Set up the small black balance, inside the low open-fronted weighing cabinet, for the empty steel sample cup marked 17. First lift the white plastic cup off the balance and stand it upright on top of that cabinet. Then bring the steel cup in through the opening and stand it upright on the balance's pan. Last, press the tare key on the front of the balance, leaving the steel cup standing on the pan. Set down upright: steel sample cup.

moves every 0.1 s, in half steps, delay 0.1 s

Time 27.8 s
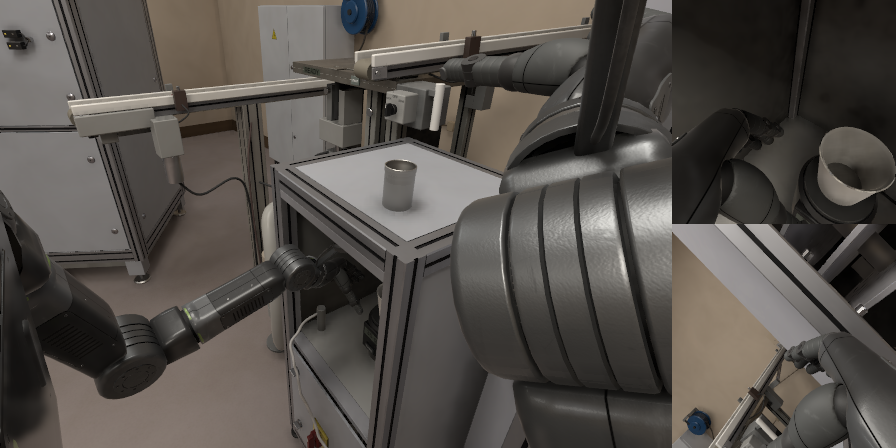C529 R537506327482493598595472515096t515488623i521606624m504606625r487607622l472604602e547586249 L516644419563577497495500400096t515512623i521394624m504394625r487393622l472396602e422616349

L526504499
L549508497e532488518
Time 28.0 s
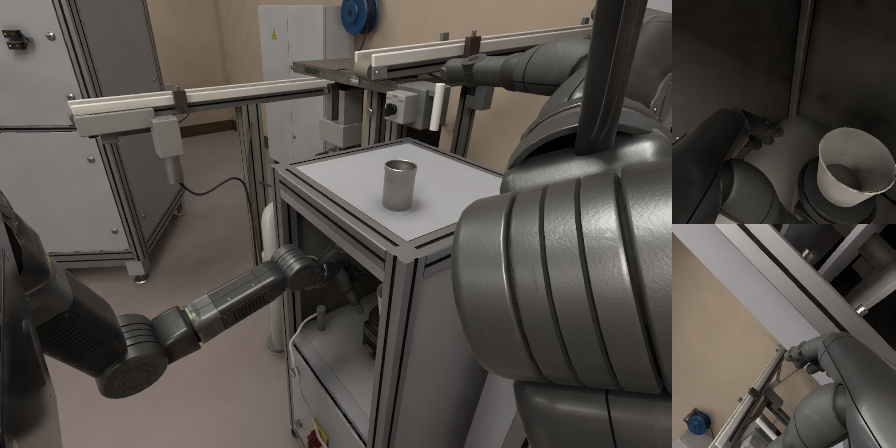C529 R538506327482493598595472515096t515488623i521606624m504606625r487607622l472604602e547586249 L517644419563577497495500400096t515512623i521394624m504394625r487393622l472396602e422616349

L563510497e539482526
L563508499e541478529
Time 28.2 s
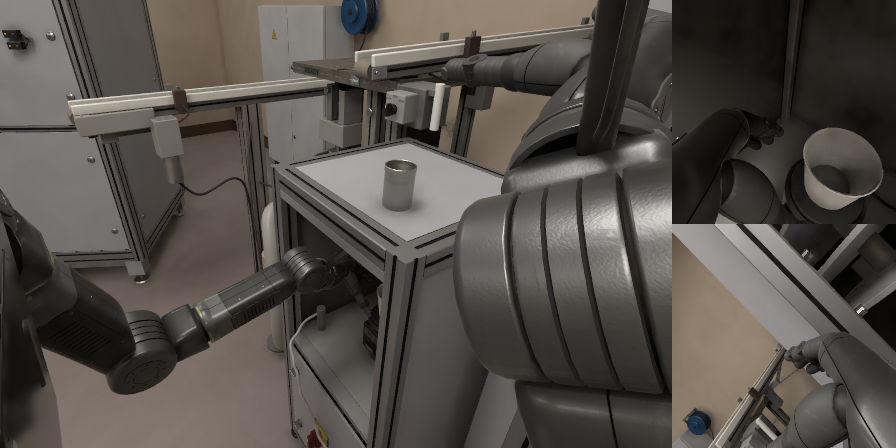C529 R538506327482493598595472515096t515488623i521606624m504606625r487607622l472604602e547586248 L525646419563577497495500400096t515512623i521394624m504394625r487393622l472396602e428614352

L561508495e542478525
L555504494e540478524
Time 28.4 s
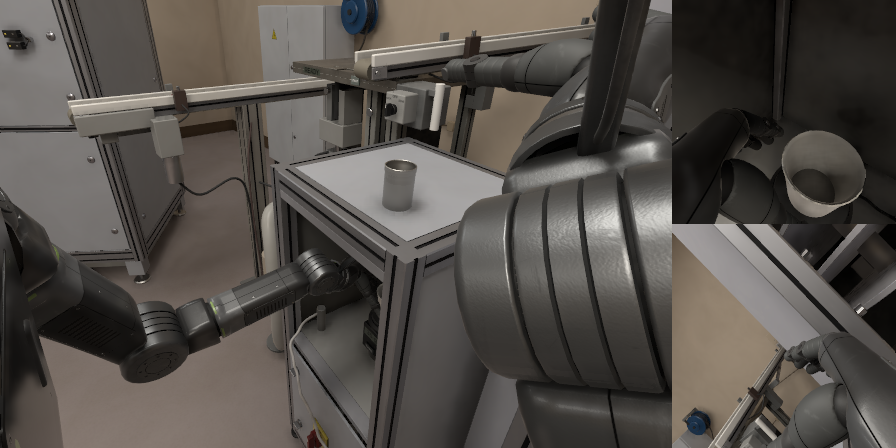C529 R538506327482493598595472515096t515488623i521606624m504606625r487607622l472604602e547586248 L530646419563577497495500400096t515512623i521394624m504394625r487393622l472396602e430613353

L543502497e532480522
L532500497t500497501i500503501m500503500r500503500l500502501e527484513
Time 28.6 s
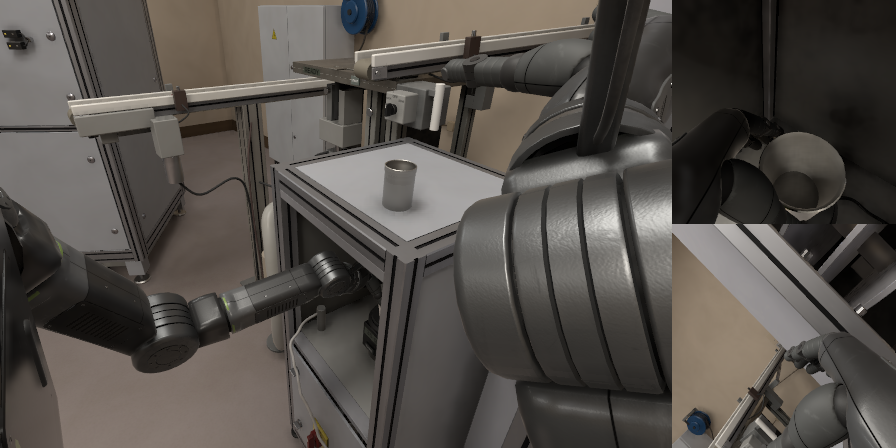C529 R538506327482493598595472515096t515488623i521606624m504606625r487607622l472604602e547586249 L536647419563577497495500400096t515512623i521394624m504394625r487393622l472396602e435610356

L518500498t500496501i500505501m500505500r500505500l500503502
Lt500495501m500505500r500505500
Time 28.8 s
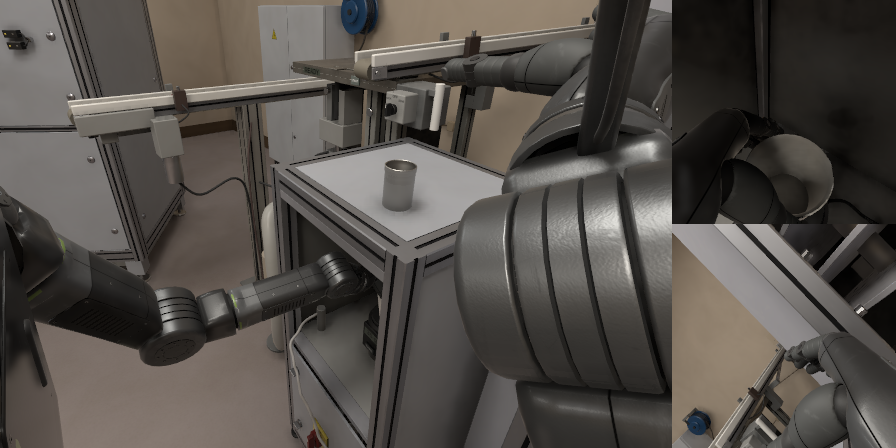C529 R538506327482493598595472515096t515488623i521606624m504606625r487607622l472604602e547586249 L539647419563577497495500400096t515510624i521397625m504396625r488396622l472397603e437609357

Lt500495501i500506500m500505500r500505500
Lt500494500i500505500m500505500r500505500l500503502
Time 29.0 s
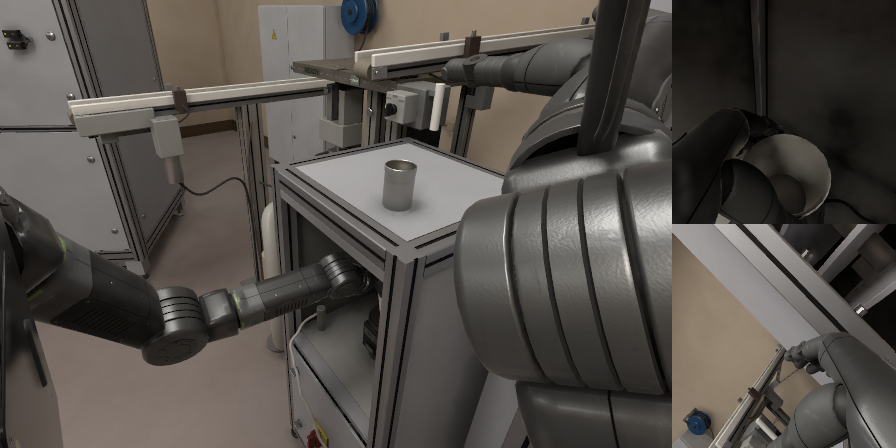C529 R538506327482493598595472515096t515488623i521606624m504606625r487607622l472604602e547586249 L539648419563577497495500400093t515507624i521399625m504399625r488398622l472398604e437609357

Lt500495500i500505500m500505500r500505500l500504502
Lt500501500i500501500m500505500r500505500
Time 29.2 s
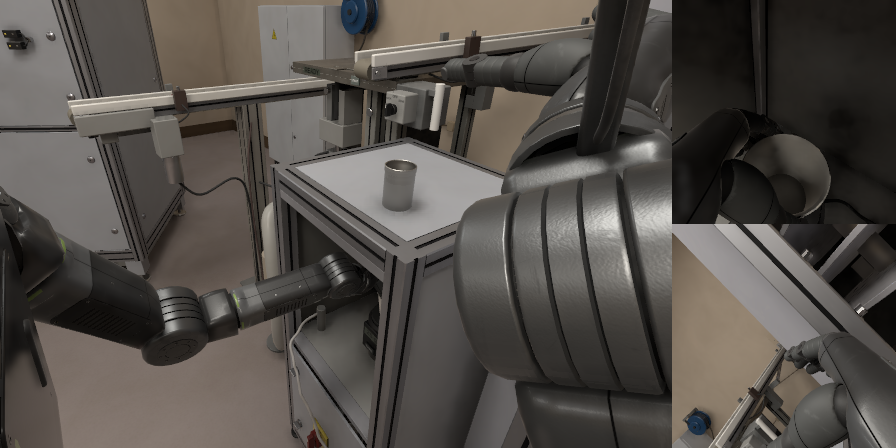C529 R538506327482493598595472515096t515488623i521606624m504606625r487607622l472604602e547586248 L539648419563577497495500400085t515503624i521404625m504403625r488403622l472401605e437609357

Li500499500m500505500r500505500
Lm500505500r500505500l500502501
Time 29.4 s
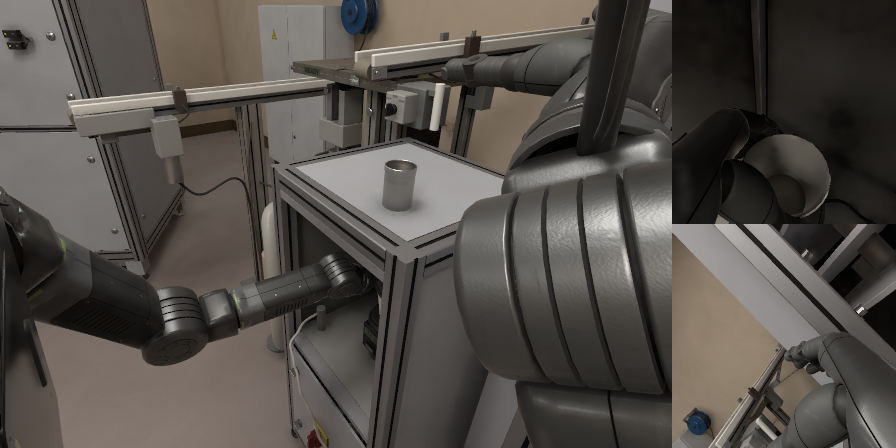C529 R538506327482493598595472515096t515488623i521606624m504606625r487607622l472604602e547586248 L539648419563577497495500400086t515506624i521403625m504406625r488406622l472402606e437609357

Lm500505500r500505500
Lm500505500r500505500l501502501
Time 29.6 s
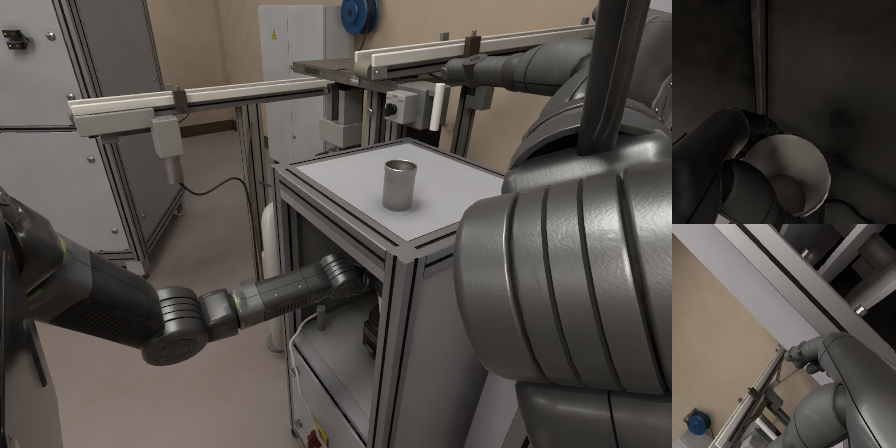C529 R538506327482493598595472515096t515488623i521606624m504606625r487607622l472604602e547586248 L539647419563577497495500400086t515507624i521403625m504408625r488409622l472403606e437609357

Lt500497501i500502501m500501500r500502500l501505502
L500496500t500491502i500505501l501505502
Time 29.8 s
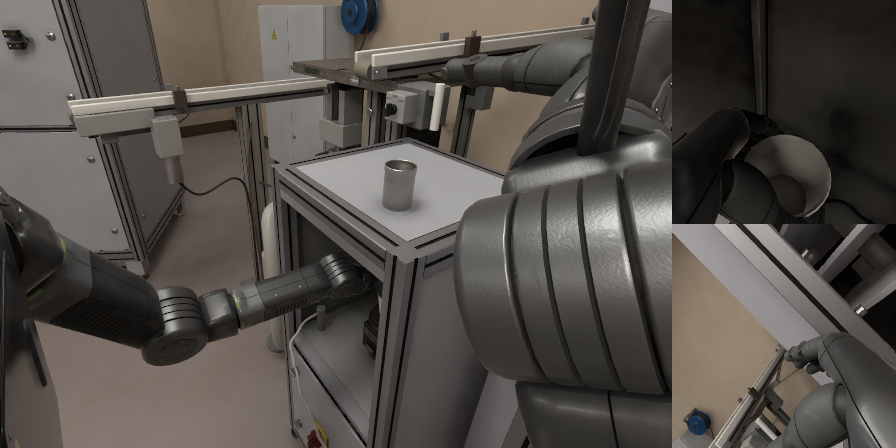C529 R538506327482493598595472515096t515488623i521606624m504606625r487607622l472604602e547586248 L539647419563577497495500400086t515507624i521403625m504409625r488411622l472404607e437609357

L500492500t500485502i500507501m500502500
L500486500i500507501m500504500
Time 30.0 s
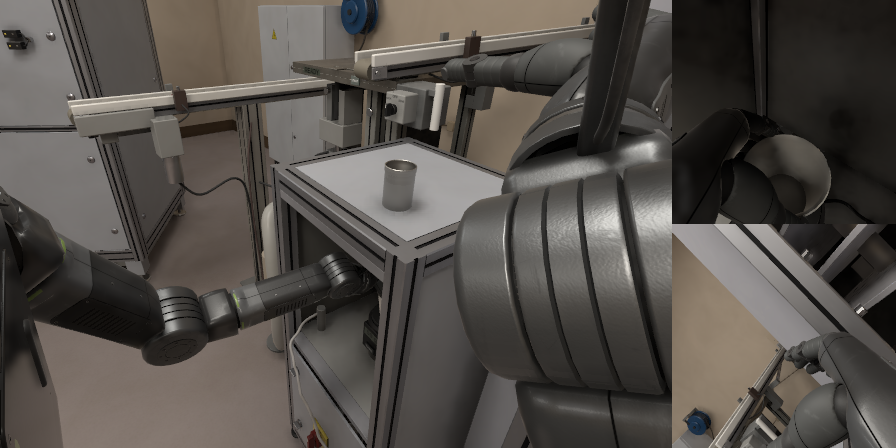C529 R538506327482493598595472515096t515488623i521606624m504606625r487607622l472604602e547586248 L539647419563577497495500400082t515503625i521404626m504408625r488411622l473409608e437609357

L500476498i500507501m500505500
L498474498t500492501i500508501m500506500
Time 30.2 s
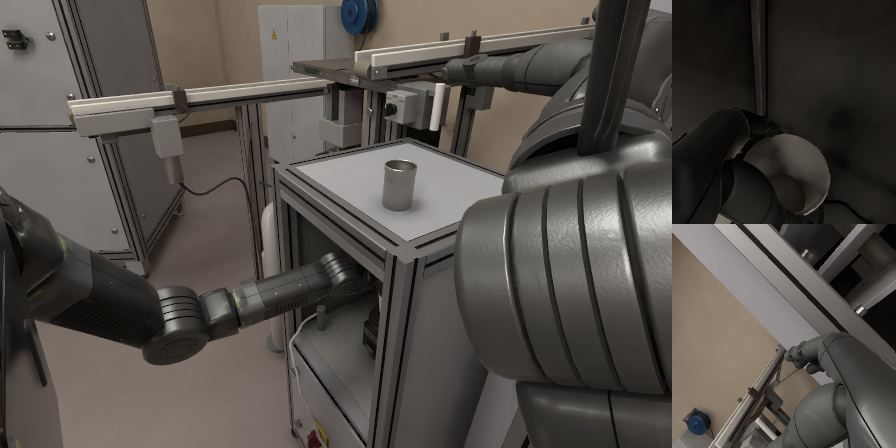C529 R538506327482493598595472515096t515488623i521606624m504606625r487607622l472604602e547586248 L539645419563577497495500400079t515501625i521404626m504408625r488411622l473409609e437609357

L498482498
hold
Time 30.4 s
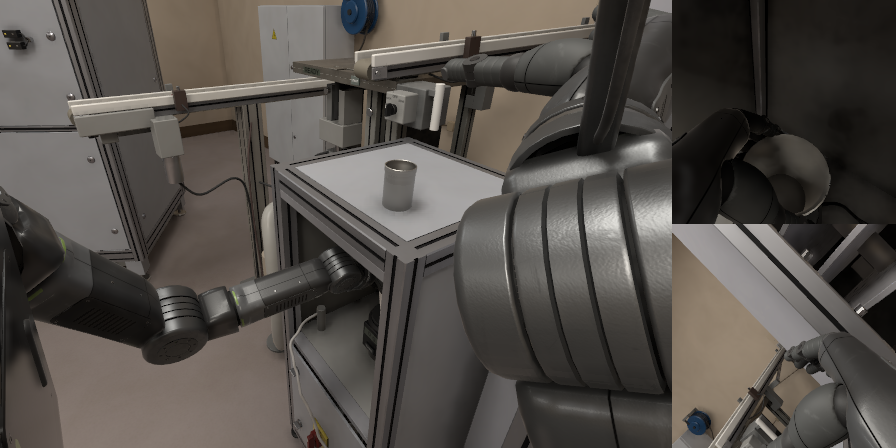C529 R538506327482493598595472515096t515488623i521606624m504606625r487607622l472604602e547586248 L539644419563577497495500400079t515501625i521405626m504409625r488411622l473409609e437609357

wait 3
L500494498
hold
